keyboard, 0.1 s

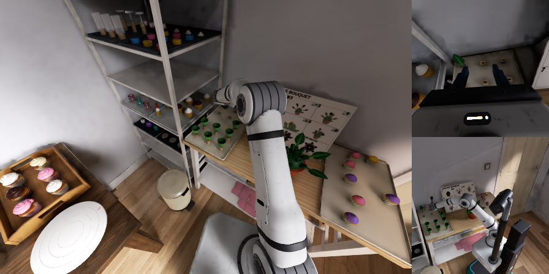R 168 502 766, 44 59 68, 81 8 -59, 56. Base. Camera 641, 0 74 68, 100 0 0

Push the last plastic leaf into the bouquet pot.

> a12 f10 w19
